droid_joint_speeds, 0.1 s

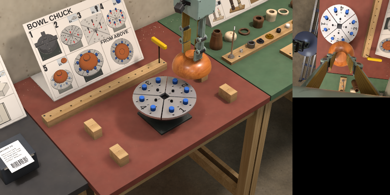R joints -19 28 120 -2 31 102, 630 205 206, 2 -1 -100, 99 17 2, 48. Torso joints 155. Camera -531 977 1192, 67 -34 -65, -47 -88 -3

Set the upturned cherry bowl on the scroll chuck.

[-0.37, -0.05, 0.01, 0.00, 0.04, 0.37, 0.77, 0.000]
